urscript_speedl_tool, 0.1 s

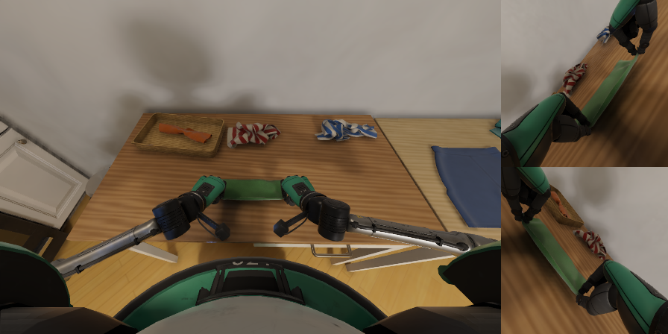R 115 501 240, 0 98 21, -33 -20 92, 0, tips 16 37 125, 17 50 125, 6 45 63, -10 43 56, -22 42 51. L -99 502 239, 0 98 21, -41 19 -89, 0, tips 12 -41 126, 16 -52 126, 7 -45 63, -10 -43 56, -22 -41 51. Base. Head 0 52. Camera 1382, 0 81 58, 100 0 0

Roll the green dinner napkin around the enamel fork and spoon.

speedl(in_tool([0.019, -0.034, 0.038, 0.00, 0.00, 0.00]), a=5) # right
rq_move(255) # right
set_thumb([0.000, 0.000, 0.000]) # right
set_index([0.000, 0.000, 0.000]) # right
set_middle([0.000, 0.000, 0.000]) # right
set_ring([0.000, 0.000, 0.000]) # right
set_little([0.000, 0.000, 0.000]) # right
speedl(in_tool([0.016, 0.032, 0.045, 0.00, 0.00, 0.00]), a=5) # left
rq_move(255) # left
set_thumb([0.000, 0.000, 0.000]) # left
set_index([0.000, 0.000, 0.000]) # left
set_middle([0.000, 0.000, 0.000]) # left
set_ring([0.000, 0.000, 0.000]) # left
set_little([0.000, 0.000, 0.000]) # left
set_base([0.000, 0.000, 0.00])
set_head([0.00, 0.00])
